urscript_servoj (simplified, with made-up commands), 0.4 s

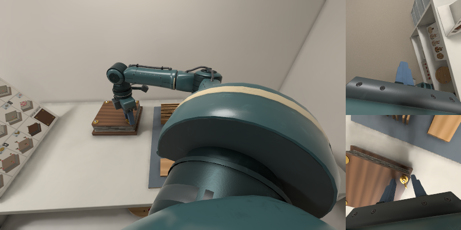R joints 49 68 -49 91 76 -93 136, 450 -441 81, 0 0 -100, -87 49 0, 40. L joints 95 67 -88 128 -103 84 62, 428 251 203, 37 -1 -93, -1 -100 0, 0. Torso joints 361. Base. Head -64 40. Camera 66 -77 519, 33 -69 -64, -90 -43 0
right: servoj([0.8626, 1.1853, -0.8572, 1.5803, 1.3236, -1.6149, 2.3762])
right: rq_move(161)
left: servoj([1.6651, 1.1630, -1.5300, 2.2320, -1.7968, 1.4590, 1.0752])
left: rq_move(255)
set_torso([0.361])
set_base([0.000, 0.000, 0.0000])
set_head([-1.1222, 0.6989])

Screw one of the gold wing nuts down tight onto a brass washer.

right: servoj([0.8755, 1.1912, -0.8782, 1.5854, 1.3305, -1.6070, 1.5341])
set_base([0.000, 0.000, -0.0002])
